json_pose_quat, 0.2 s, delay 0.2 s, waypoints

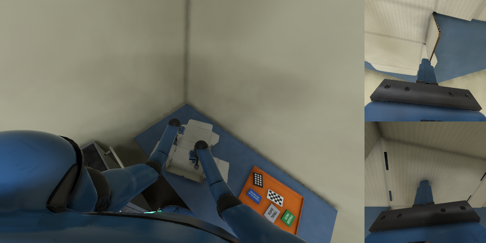R 478 55 15, 0 13 -99, -32 94 12, 0. L 651 215 70, 40 -1 -91, 3 100 0, 0. Base. Camera 100 23 893, 61 19 -77, 30 -95 0
{"right": {"position": [0.478, 0.055, 0.015], "rotation": [0.011, -0.163, 0.985, 0.063], "gripper": 0.000}, "left": {"position": [0.651, 0.215, 0.070], "rotation": [0.207, 0.013, 0.978, -0.004], "gripper": 0.000}, "base": [0.000, 0.000, 0.000]}

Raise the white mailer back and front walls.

{"right": {"position": [0.476, 0.052, 0.002], "rotation": [0.015, -0.162, 0.985, 0.060]}, "left": {"position": [0.620, 0.216, 0.085]}}
